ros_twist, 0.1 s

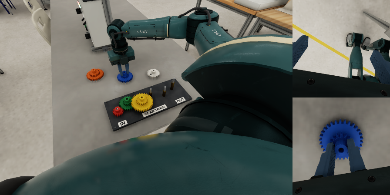R 509 -359 36, 0 0 -100, -38 -92 0, 22. L 376 347 339, 0 0 -100, 0 -100 0, 110. Base. Head -48 52. Camera 80 -56 474, 42 -46 -78, -74 -68 0

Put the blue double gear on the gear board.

right_twist: {linear: {x: 0.000, y: 0.000, z: 0.000}, angular: {x: 0.00, y: 0.00, z: 0.00}}
right_gripper: {position: 0.016}
left_twist: {linear: {x: 0.000, y: 0.000, z: 0.000}, angular: {x: 0.00, y: 0.00, z: 0.00}}
left_gripper: {position: 0.110}
cmd_vel: {linear: {x: 0.000, y: 0.000}, angular: {z: 0.00}}
head: {pan: 0.00, tilt: 0.00}
